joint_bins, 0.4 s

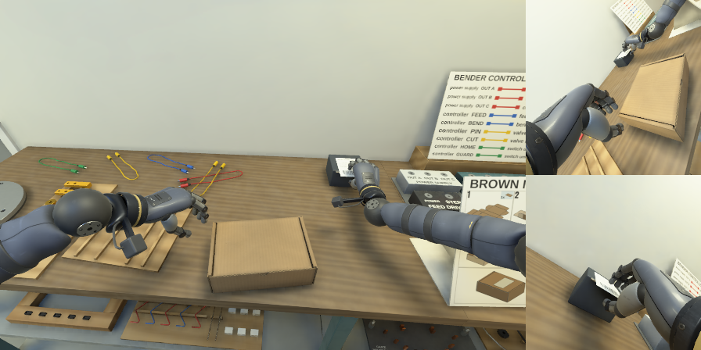R joints 75 40 -107 68 -33 -43 132, 784 -313 959, 77 -8 -64, 64 -6 77, 32, tips 15 23 124, 21 70 125, 4 71 125, -12 71 122, -27 73 109. L joints 51 63 -53 125 64 -47 16, 503 152 1033, 22 -21 -95, -70 65 -31, 29, tips 15 -25 125, 21 -69 125, 4 -69 125, -12 -70 122, -27 -72 109. Torso joints 731. Base. Camera 137 -1 1456, 79 -1 -61, -1 -100 0

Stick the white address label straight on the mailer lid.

127 125 129 121 127 132 130 86 128 128 128 128 128 128 128 128 128 128 128 128 128 128 128 128 128 128 128 128 128 128 78 128 128 128 128 128 128 128 128 128 128 128 128 128 128 128 128 128 128 128
